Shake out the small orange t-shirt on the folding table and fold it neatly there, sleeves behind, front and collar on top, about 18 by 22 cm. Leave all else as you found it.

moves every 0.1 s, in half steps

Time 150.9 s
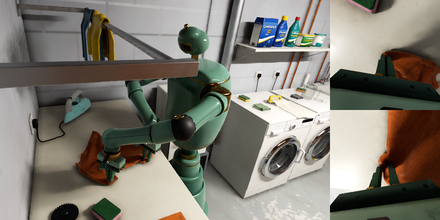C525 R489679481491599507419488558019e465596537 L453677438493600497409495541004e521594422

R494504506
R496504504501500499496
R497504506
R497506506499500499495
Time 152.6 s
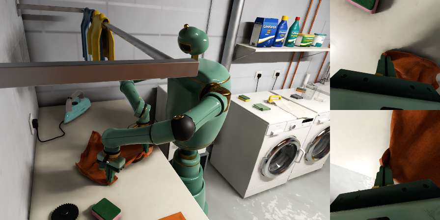C525 R488665479516598490420519558003e453595549 L453677438493600497409495541004e521594422

R504468490487500479500
R507470490486500477500
R507470490485500479500
R506470492485500482500
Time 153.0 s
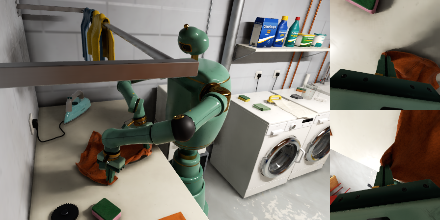C525 R489658476531593480425537555003e450598556 L453677438493600497409495541004e521594422

R503482494492500489500
hold
R501498499
hold
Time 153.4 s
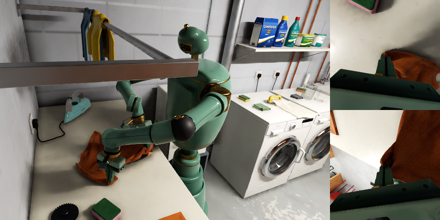C525 R490656476534591478426541554003e449599557 L453677438493600497409495541004e521594422

hold
hold
R501500501
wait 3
R513502501499486496500
R525506500497472494500
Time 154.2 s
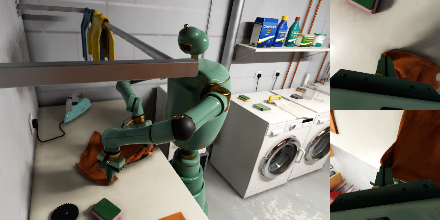C525 R490657476535591478426541553003e449600557 L453677438493600497409495541004e521594422

R528508500497466494500
R530508502497464494500
R528508503497466494500
R527508502497466494500
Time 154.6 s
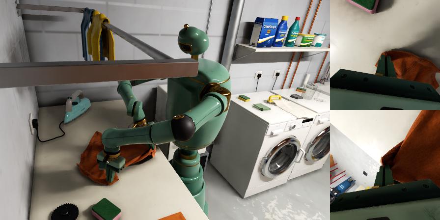C525 R497659476544589487416546529003e452602553 L453677438493600497409495541004e521594422

R528508500497466494500
R528508500497466494500
R523510503497470494500
R518512504499472493500
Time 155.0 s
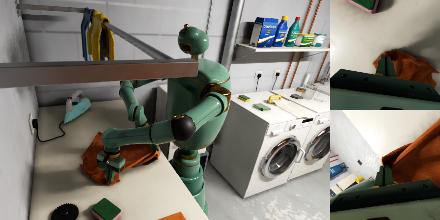C525 R502661476550587497414550506003e456603547 L453677438493600497409495541004e521594422

R516514504500474494500
R514514503500474494500
R514514503500474494500
R516514504500474494500
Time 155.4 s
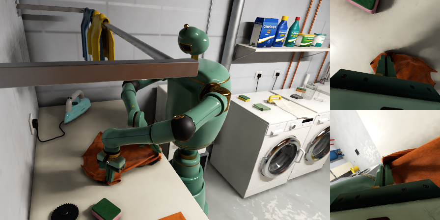C525 R505664476554584508417554489003e461605543 L453677438493600497409495541004e521594422

R516514504499474496500
R513512504499476496500
R507506501500486497500
R503502500
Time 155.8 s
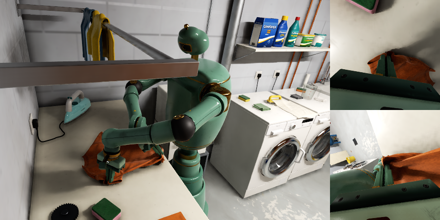C525 R508667477554582516421557476003e465605538 L453677438493600497409495541004e521594422

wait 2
R501498501
hold
R500498500500498500500
R500500500
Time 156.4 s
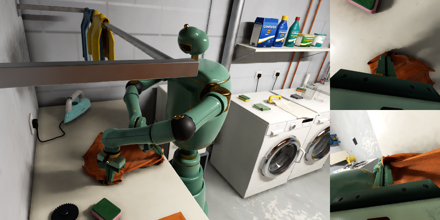C525 R508667477554582517421557475003e465605538 L453677438493600497409495541004e521594422

R496510499499500504500
R489520497497500508500
R486524497497500511500
R486526494496500513500
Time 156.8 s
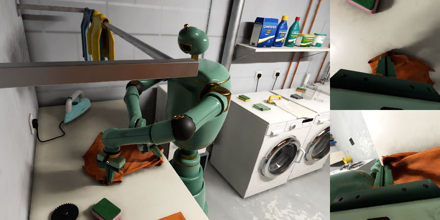C525 R506670476551585516419553475003e466606538 L453677438493600497409495541004e521594422

R486524494496500513500
R486522494497500511500
R486522494497500511500
R486522494497500511514
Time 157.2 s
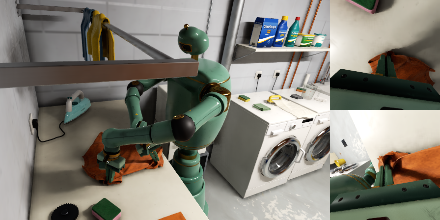C525 R503676475543589514415545473003e467607537 L453677438493600497409495541004e521594422

R490512496497500508511
R494502497499500504521
R494496497
R493494496500500500508
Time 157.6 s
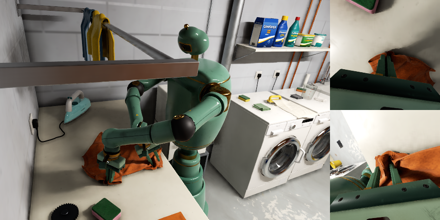C525 R501677474539591513413541473028e468606536 L453677438493600497409495541004e521594422

R487482496497502508500
R482464493496504518503
R480456494497506523500
R483460494496506521500
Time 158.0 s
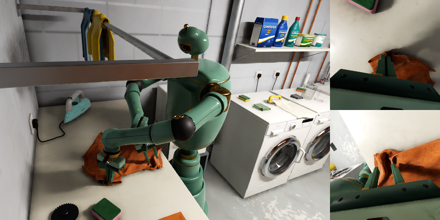C525 R497671473529595510408531475035e466600536 L453677438493600497409495541004e521594422

R490476496499504513500
hold
R500498500500500500500
hold
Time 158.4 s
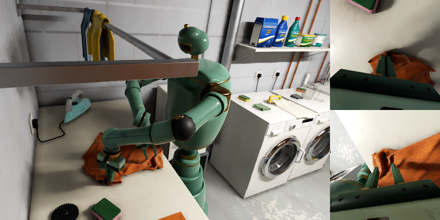C525 R496668472524597508406525476035e465596536 L453677438493600497409495541004e521594422

hold
R501500501
R501500501500502500505
R504498501503514503500
R507496501504526504500
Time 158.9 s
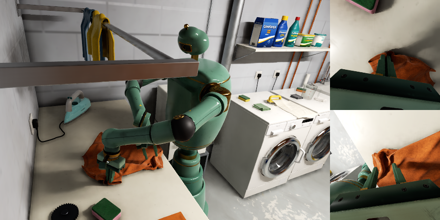C525 R496667472524597508405525480040e465596537 L453677438493600497409495541004e521594422

R510494501503532506500
R507494501503534506500
R508496503506534506500e496504504
R508496503506532506500
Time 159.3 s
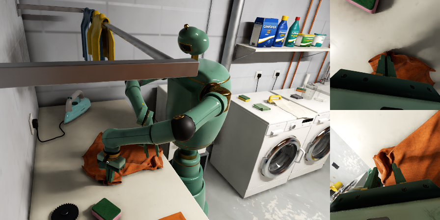C525 R497667472521598505402521502040e464596537 L453677438493600497409495541004e521594422

R508496503504532504500
R508494503504532504505
R508496503506532506500
R507496501506532506500
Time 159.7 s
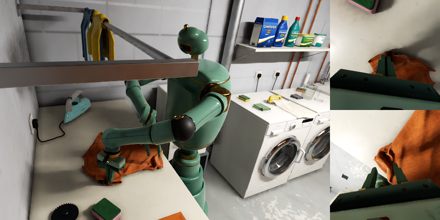C525 R499666473518598504406516530045e464596538 L453677438493600497409495541004e521594422

R506496503504532504500
R507494504504532504500
R507496504504534507500
R508496503504534507504
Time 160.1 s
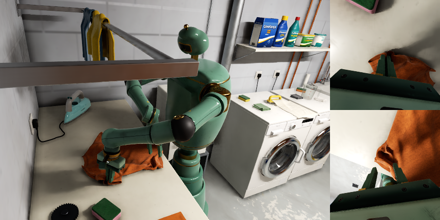C525 R500665474515599503416511553045e464595538 L453677438493600497409495541004e521594422

R508496503504532504500
R507494504504532504500
R507494504506532506500
R508496503506532506500
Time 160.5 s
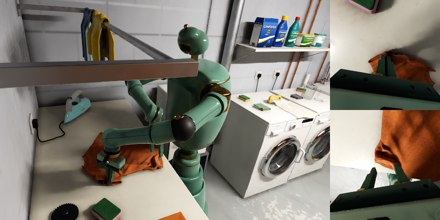C525 R502664474512599503431506573049e465594537 L453677438493600497409495541004e521594422

R508496503504532504500
R507494504504532504504
R507494504506532506500
R508496503504530504497
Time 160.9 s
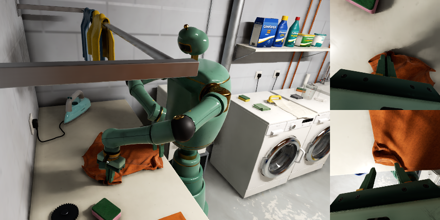C525 R503663475509599504451501587053e466593536 L453677438493600497409495541004e521594422

R506498503503518503500
R501498501501506501500
hold
hold
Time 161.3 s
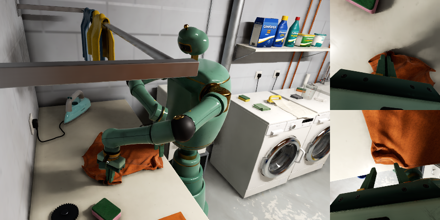C525 R504663475508600505459499591050e466593535 L453677438493600497409495541004e521594422

hold
hold
R507518490497506500496
R513536476494510500492
R514544472494510500500
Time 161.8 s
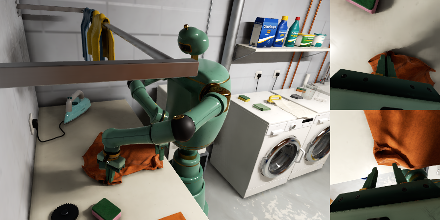C525 R505667473509600503462501593042e468596534 L453677438493600497409495541004e521594422

R513542473494510500500e518548496
R509534486496508499500e511544500
R503526497e504528501
R499522501499500501500e501522504
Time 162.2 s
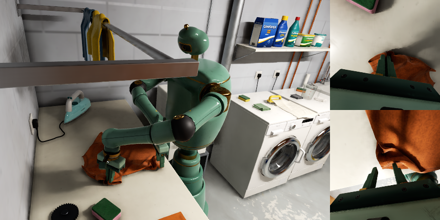C525 R507674469509600500467503594042e471604533 L453677438493600497409495541004e521594422

R500522500
R501522501
R501520501
R500512500
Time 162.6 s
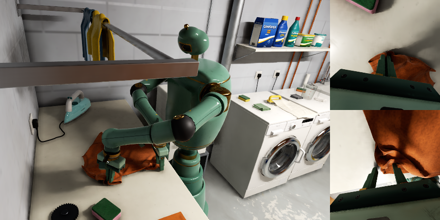C525 R507679469509600499467503594042e472608533 L453677438493600497409495541004e521594422

hold
hold
hold
R500502503500500500494
R499502504500500500488
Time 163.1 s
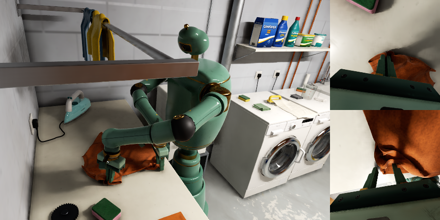C525 R507679469509600500467503594040e472608533 L453677438493600497409495541004e521594422

R499502504
R500502506500500500494
R500502506
R500502506503500500494
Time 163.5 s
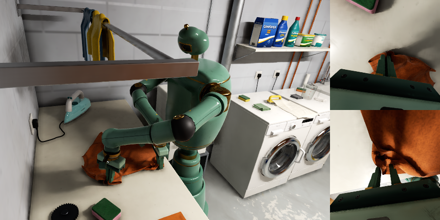C525 R507679470508600500467503594024e471608534 L453677438493600497409495541004e521594422

R500502506
R499502504501500501494
R499502507
R500502506503500500496
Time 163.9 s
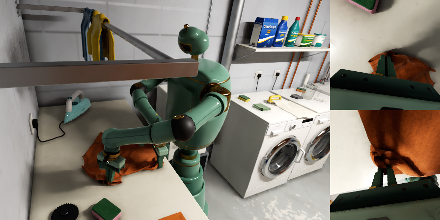C525 R506680471508600501467501594012e471607534 L453677438493600497409495541004e521594422

R500502506
R500504506500500500495
R499504507500500500500
R499504507503500500500
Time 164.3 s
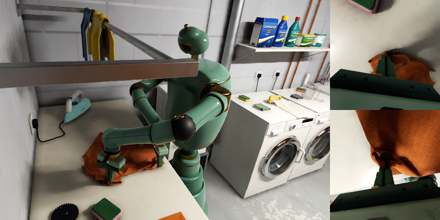C525 R506680472508600502467501594004e471607534 L453677438493600497409495541004e521594422

hold
hold
hold
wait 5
R503498506499498499500e496508504 L504496499500504500500
